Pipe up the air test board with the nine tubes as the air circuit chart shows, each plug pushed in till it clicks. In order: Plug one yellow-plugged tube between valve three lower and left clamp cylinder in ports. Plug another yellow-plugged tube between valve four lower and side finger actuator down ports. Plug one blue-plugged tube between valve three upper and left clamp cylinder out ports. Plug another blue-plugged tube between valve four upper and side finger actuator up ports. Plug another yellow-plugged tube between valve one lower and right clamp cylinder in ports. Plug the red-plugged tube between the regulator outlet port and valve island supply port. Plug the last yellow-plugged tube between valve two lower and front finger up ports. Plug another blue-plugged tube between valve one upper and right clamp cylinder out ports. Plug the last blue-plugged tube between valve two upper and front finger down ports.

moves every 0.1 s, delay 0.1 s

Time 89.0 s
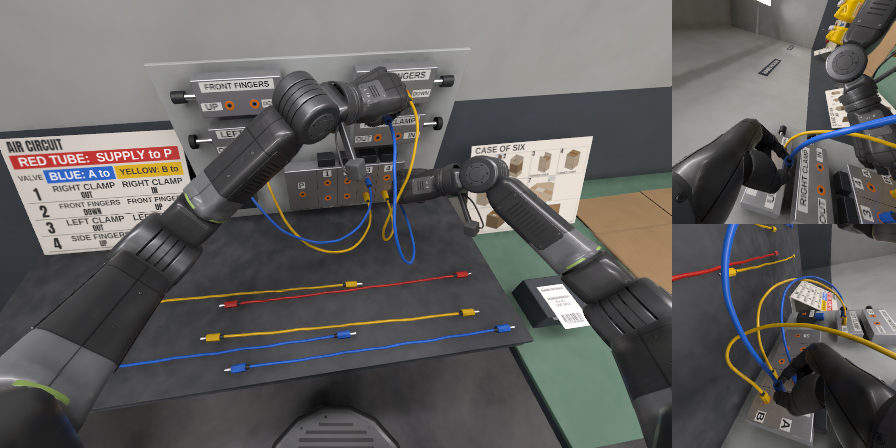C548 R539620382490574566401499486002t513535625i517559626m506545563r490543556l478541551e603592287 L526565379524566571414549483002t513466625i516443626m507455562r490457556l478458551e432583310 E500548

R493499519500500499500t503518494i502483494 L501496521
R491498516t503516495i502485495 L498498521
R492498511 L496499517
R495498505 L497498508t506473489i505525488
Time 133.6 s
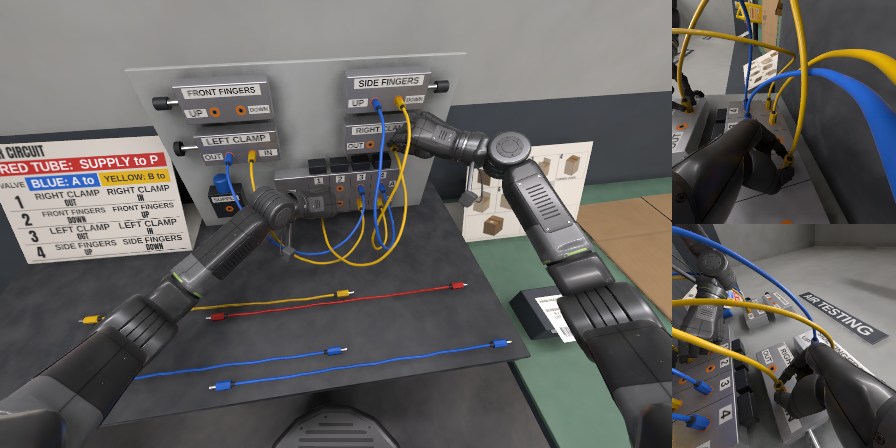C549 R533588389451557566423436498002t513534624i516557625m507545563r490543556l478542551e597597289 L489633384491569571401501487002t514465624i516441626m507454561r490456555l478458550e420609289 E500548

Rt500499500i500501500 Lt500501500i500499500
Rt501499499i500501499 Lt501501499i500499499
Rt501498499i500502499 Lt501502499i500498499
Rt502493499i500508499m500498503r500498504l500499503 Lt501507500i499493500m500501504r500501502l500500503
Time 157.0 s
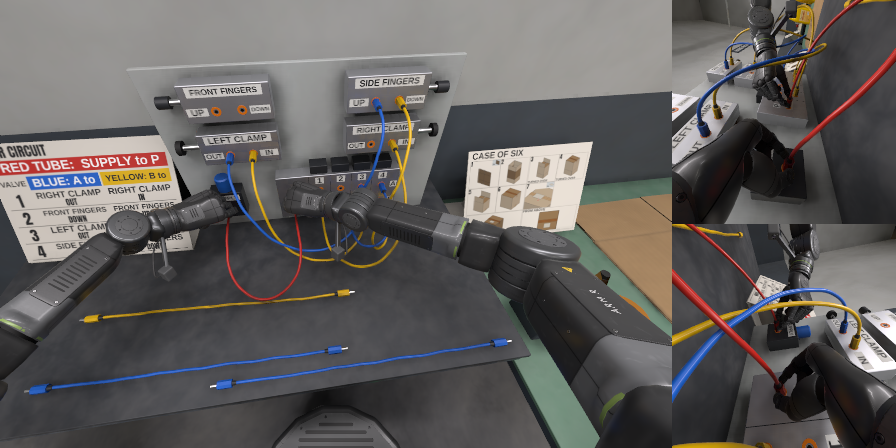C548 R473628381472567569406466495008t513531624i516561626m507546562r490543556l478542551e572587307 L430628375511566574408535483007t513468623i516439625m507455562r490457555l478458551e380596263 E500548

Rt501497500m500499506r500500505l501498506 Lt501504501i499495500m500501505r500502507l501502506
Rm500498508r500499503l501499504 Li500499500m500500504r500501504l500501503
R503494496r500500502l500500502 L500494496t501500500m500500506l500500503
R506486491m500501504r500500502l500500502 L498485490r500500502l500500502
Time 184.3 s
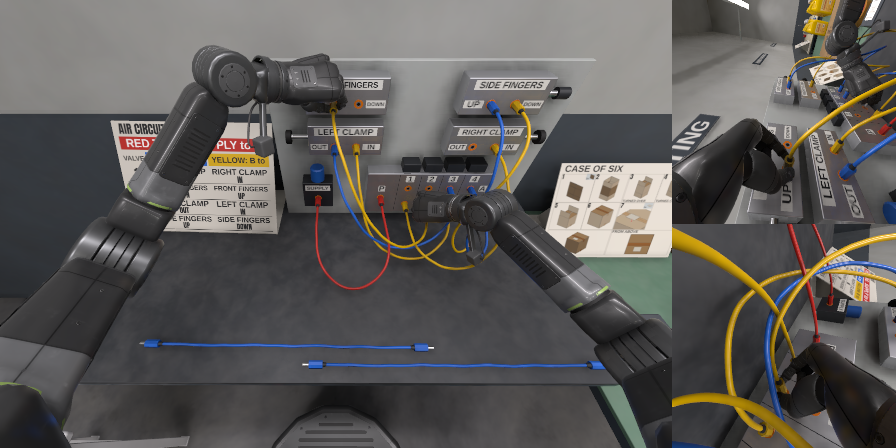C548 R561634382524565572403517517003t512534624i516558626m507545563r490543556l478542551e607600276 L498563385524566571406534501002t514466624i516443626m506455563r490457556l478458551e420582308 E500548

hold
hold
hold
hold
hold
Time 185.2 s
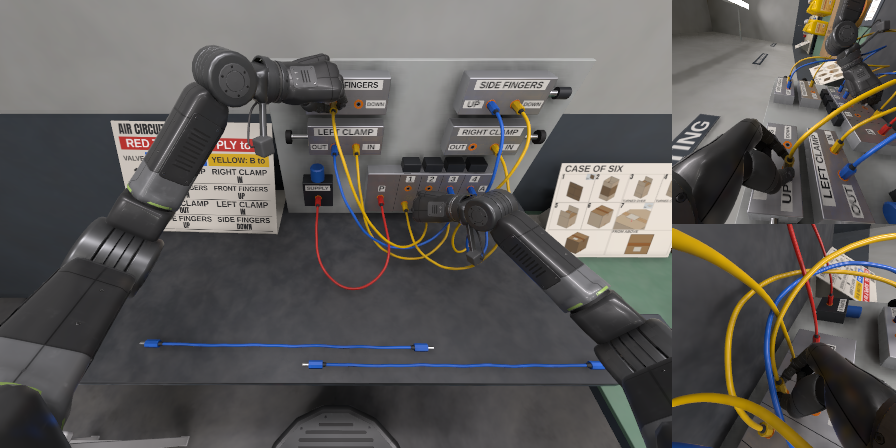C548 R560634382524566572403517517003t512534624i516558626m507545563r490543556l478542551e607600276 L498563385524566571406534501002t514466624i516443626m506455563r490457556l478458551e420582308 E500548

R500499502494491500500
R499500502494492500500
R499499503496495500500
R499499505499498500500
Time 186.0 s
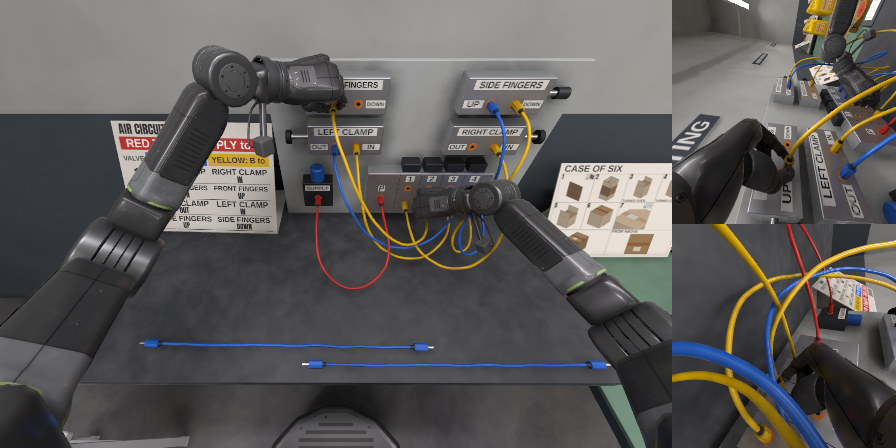C548 R560635384514570570402517503003t514534624i516558626m507545563r490543556l478542551e605597282 L498563385524566571406534501002t514466624i516443626m506455563r490457556l478458551e420582308 E500548

Rt502520493i504481492
Rt500522492i504478491
Rt500524490i503477489
Rt500526489i501475488
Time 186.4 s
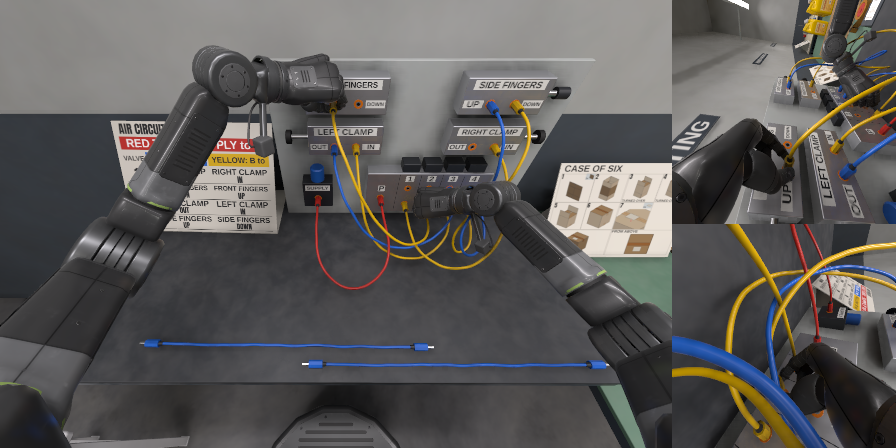C548 R560635385514569571402517503000t516536624i519557626m507545563r490543556l478542551e605598281 L498563385524566571406534501002t514466624i516443626m506455563r490457556l478458551e420582308 E500548

hold
hold
R501497506i504474487 L498499504
R502497509t502536482i506464479 L497499507t505463481i507536479
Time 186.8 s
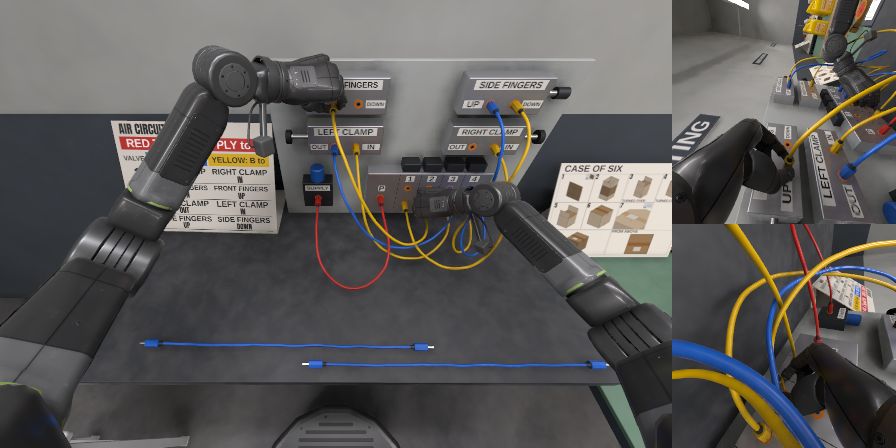C548 R560635385514569571402517503001t516535624i517557626m507545563r490543556l478542551e605598281 L498563385524566571406534501002t514466624i516442626m506455563r490457556l478458551e420582308 E500548

R502496509t503539479i508461476 Lt506460478i508539476
Rt503539478i508461475 Lt505459477i508539475
Li508540475
Lt505460478
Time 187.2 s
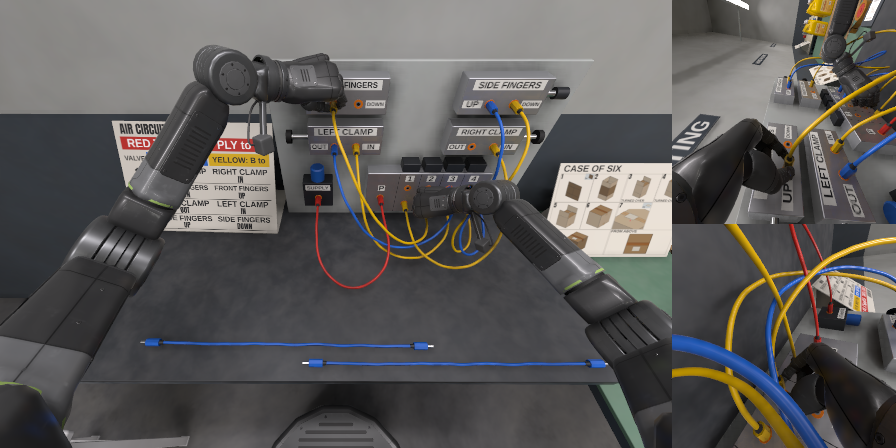C548 R560635386514569571402517503000t516536624i516558626m507545563r490543556l478542551e605598283 L498562386525566571406534502001t514465624i516442626m506455563r490457556l478458551e420582310 E500548

Rt502538479i508459474
hold
R501497509 L498500507
R501497510 L497500509
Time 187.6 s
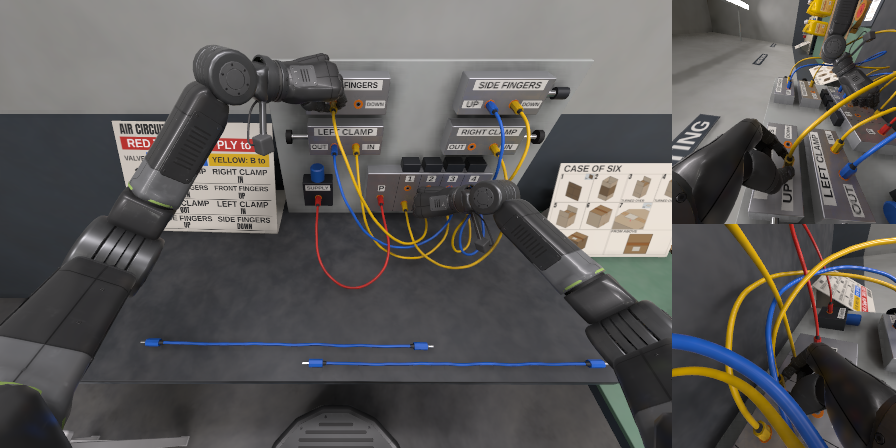C548 R560635386514569571402517503000t516537624i517559626m507545563r490543556l478542551e605598283 L498562386525566571406534502001t514465624i517442626m506455563r490457556l478458551e420582310 E500548

R502497512 L497500511
R502497514 L497500513
R501497515t505538478 L497500514
R501497516 L497501515t505460478i508540474
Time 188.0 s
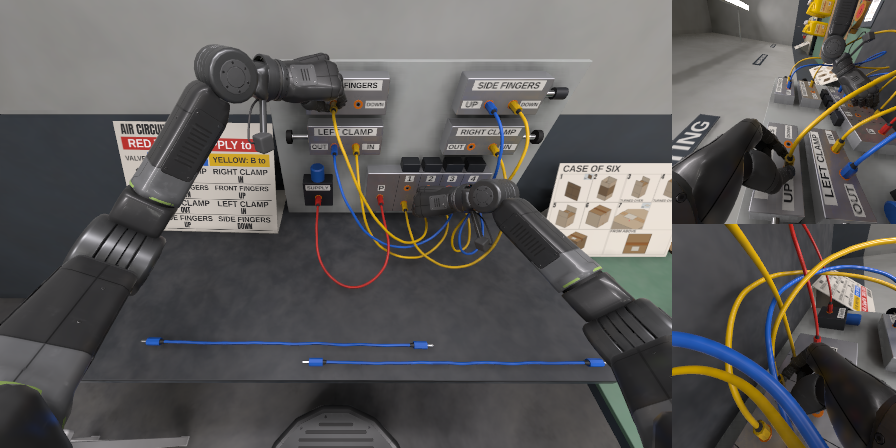C548 R560635387514569571402517502000t516537624i517559626m507545563r490543556l478542551e604597285 L498562388525566571406533502001t516465624i517442626m506455563r490457556l478458551e421582311 E500548

R502497517 L497501516
hold
hold
Rt494529483
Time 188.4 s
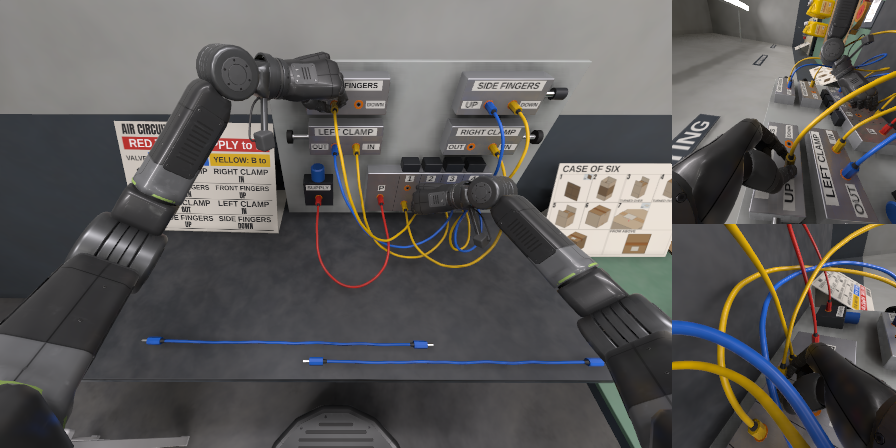C548 R560634389514569571401517502000t528544620i515562626m507545563r490543556l478542551e603597287 L499562389525566571406534502001t519465624i517443625m506455563r490457556l478458551e421581312 E500548

hold
hold
hold
L496502514
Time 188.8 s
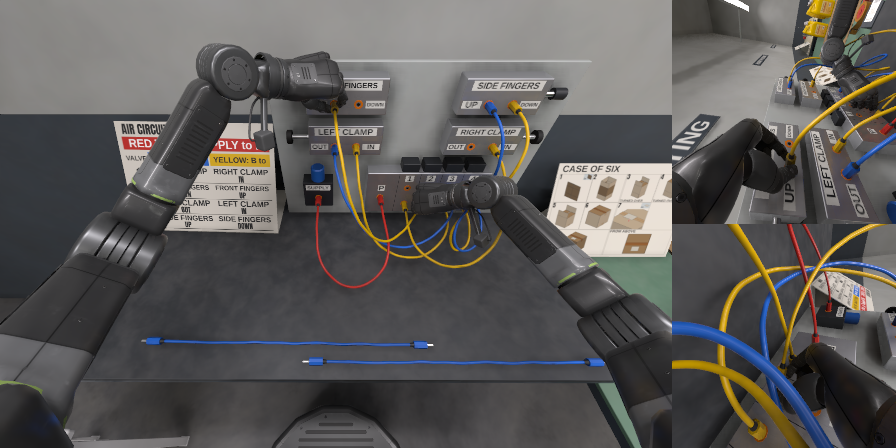C548 R560634389513569571401517502000t528544620i515562626m507545563r490543556l478542551e603597287 L499562389525566571406534502001t520465624i517443625m506455563r490457556l478458551e421581312 E500548

L495502515
hold
L496501516
L497501516
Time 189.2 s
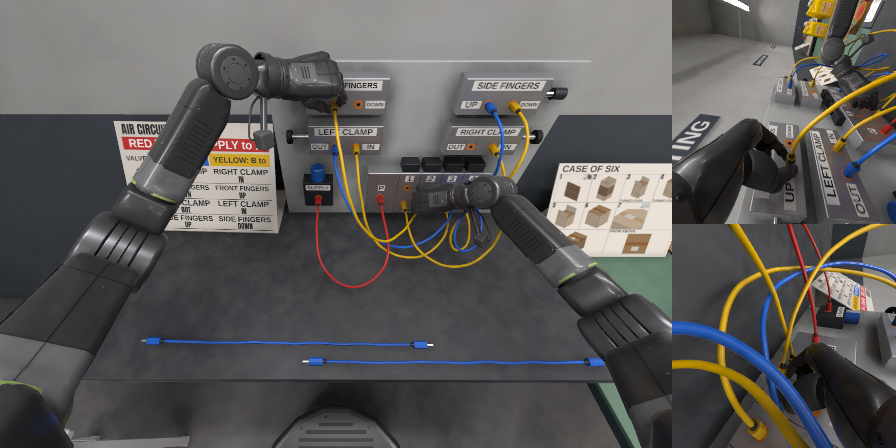C548 R560634389513569571401517502000t528544620i515563626m507545563r490543556l478542551e603597287 L498562389526566571406534503001t521465624i517443625m506455563r490457556l478458551e421581312 E500548

L498502516
L497503515
L496504515
Lt498460478i508538476
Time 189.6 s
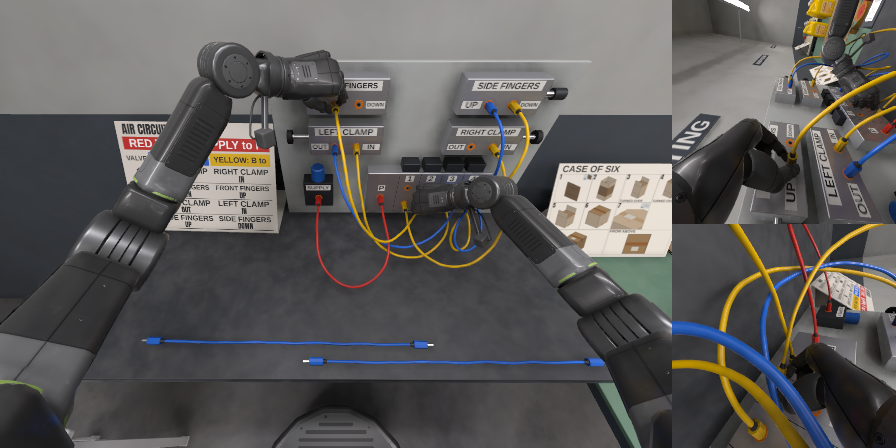C548 R560634390513569571401517502000t528544620i515562626m507545563r490543556l478542551e603597287 L499562390526566571406534503001t524465624i517444625m506455563r490457556l478458551e422581313 E500548

hold
L496503514
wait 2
R503500509 L497503512
R501500504 L498501505
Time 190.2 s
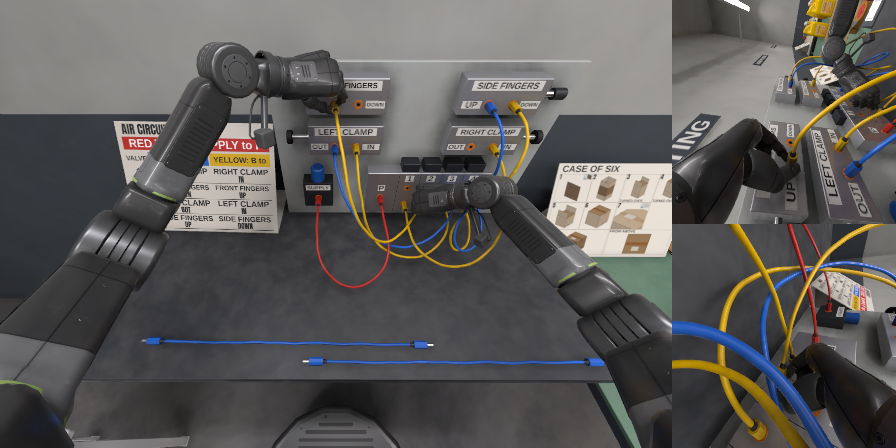C548 R560634389513569571401517502000t528544620i515562626m507545563r490543556l478542551e603597287 L499562390526566571406534503001t525465624i516444625m506455563r490457556l478458551e422581312 E500548

R499499499 L499499498
R499499496 L499499496
R499499496 L499499496
R499499496
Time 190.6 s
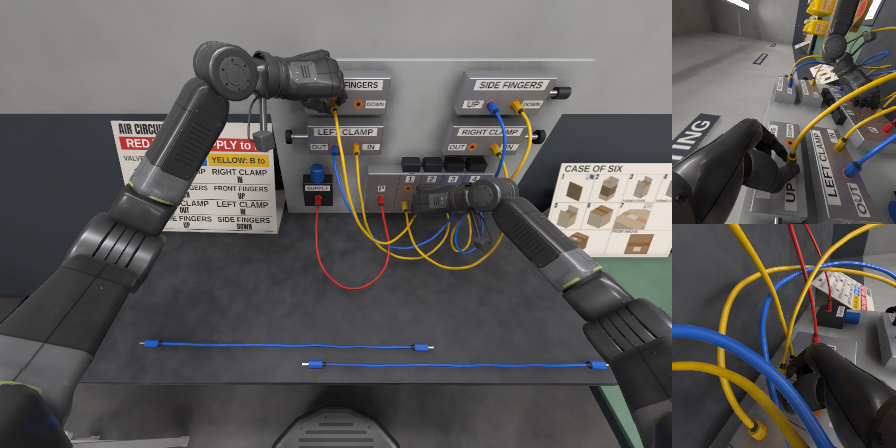C548 R560634386514568572402517503000t528544620i515562626m507545563r490543556l478542551e604597282 L498562386525566571406534502001t523465624i516444625m506455563r490457556l478458551e420581309 E500548

Rt493524488i508461480 L499498497
Rt491517493i506468486m500501499r500501499l500501499
Rt490510497i504476491
Rt490513495
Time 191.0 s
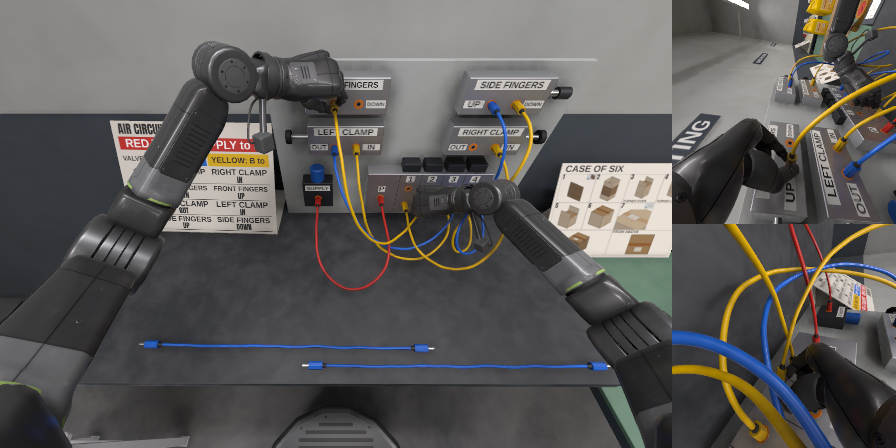C548 R560634385514568572402517503000t528542621i515561626m507545562r490543556l478542551e605598281 L498562386524565572406534501001t522465624i516443625m506455563r490457556l478458551e420581308 E500548

Rt492516494i504478492l500499500 L499498497
hold
R500497498
Rt495518492i504479492m500499501r500499501l501500501
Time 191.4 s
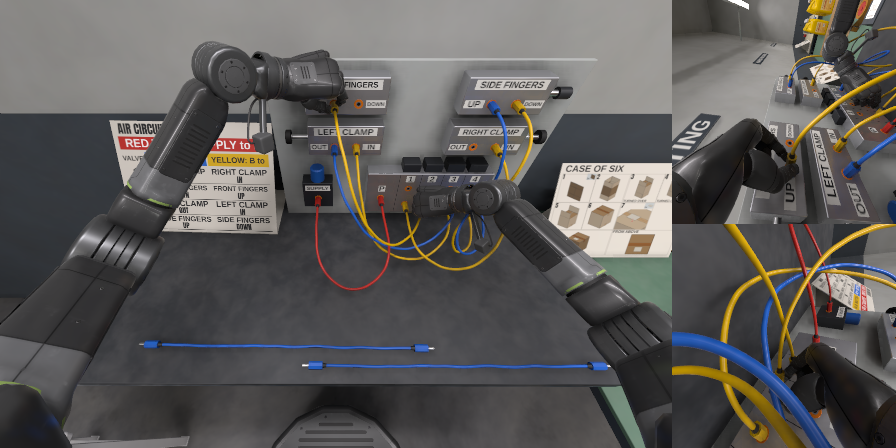C548 R560634385514568572402517503000t525539623i515561626m507546561r490544555l478542550e605598281 L498562385524565572406534501001t522465624i516443625m506455563r490457556l478458551e420581308 E500548

R499498498 Lt501460478
hold
hold
Rt497518492
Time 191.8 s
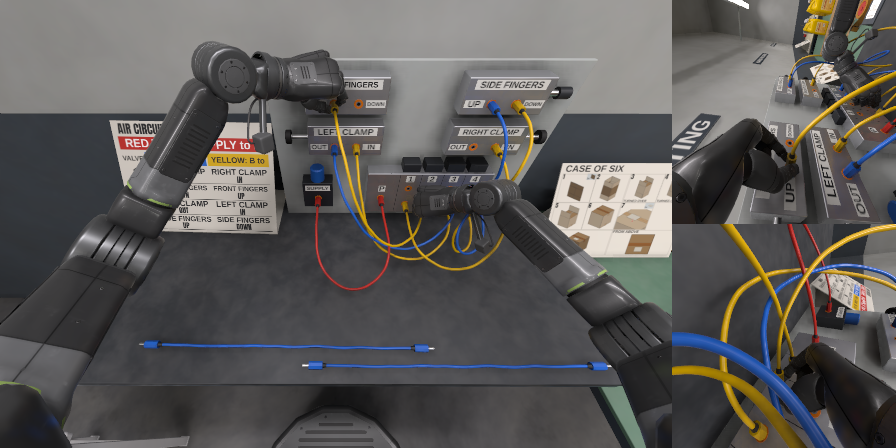C549 R560634385514568572402517503000t524539623i517561626m507545562r490543556l478542551e605597280 L498562385524565572406534501001t522465624i516443625m506455563r490457556l478458551e420581308 E500548

hold
hold
Rt498518492
hold
hold
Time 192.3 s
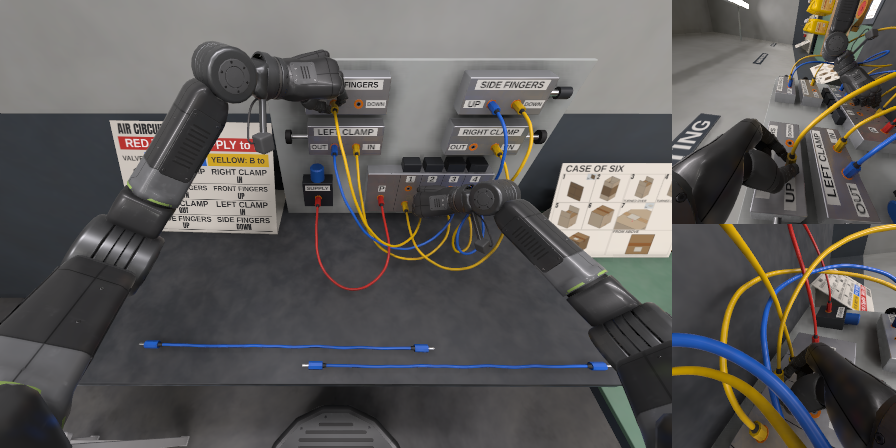C549 R560634385514568572402517503000t524539623i517561626m507545562r490543556l478542551e605597280 L498562385524565572406534501001t522465624i516443625m506455563r490457556l478458551e420581308 E500548

Rt499518492i502479492
hold
hold
hold
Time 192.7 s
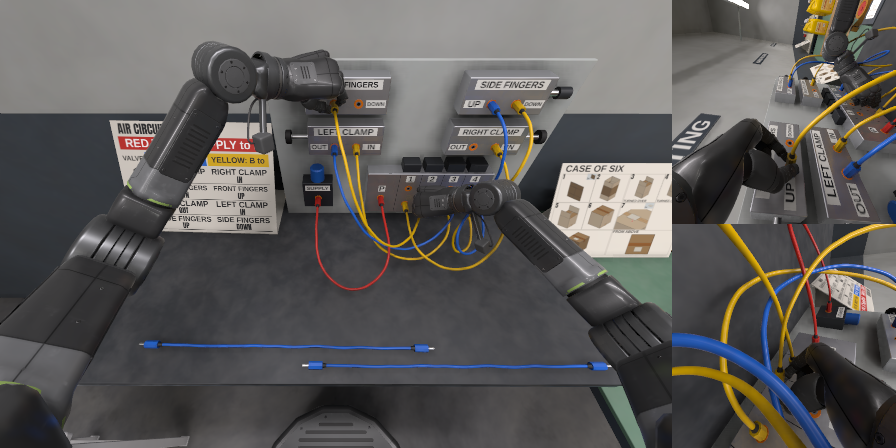C549 R560634385514568572402517503000t526540622i515561626m507545562r490543556l478542551e605597280 L498562385524565572406534501001t522465624i516443625m506455563r490457556l478458551e420581308 E500548

Lt502460477
hold
hold
Rt498517493i503480493
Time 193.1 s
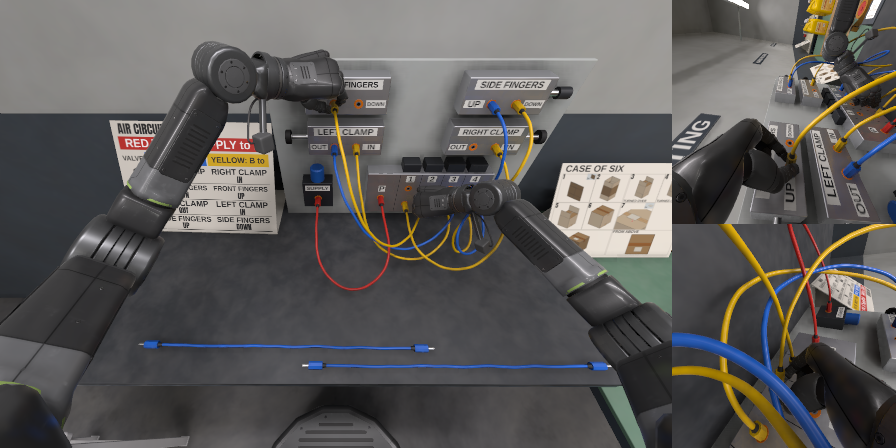C549 R560634385514568572402517503000t526540622i515561626m507545562r490543556l478542551e605597280 L498562385524565572406534501001t523465624i516443625m506455563r490457556l478458551e420581308 E500548

hold
hold
hold
hold
